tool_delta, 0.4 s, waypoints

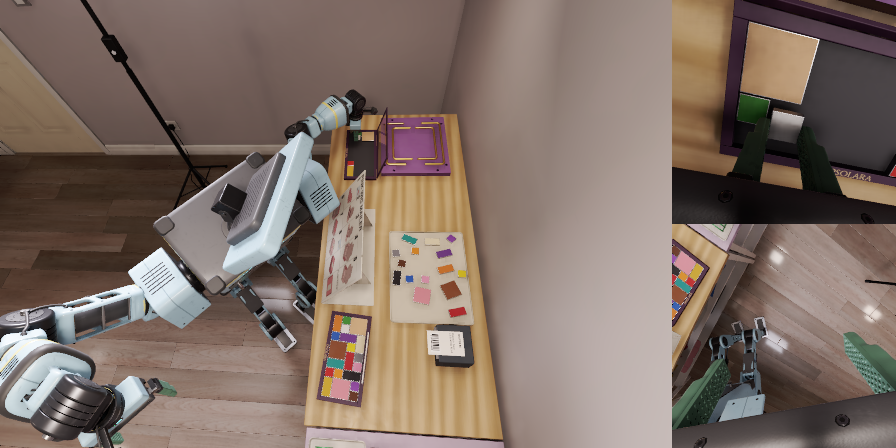R -438 780 42, 0 100 0, -73 0 -69, 110. L 1 1274 1230, 0 100 0, -6 0 -100, 28. Base. Camera 1310, -6 86 51, 100 7 0

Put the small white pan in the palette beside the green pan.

R500500500 L503498503500500501496 B500500500
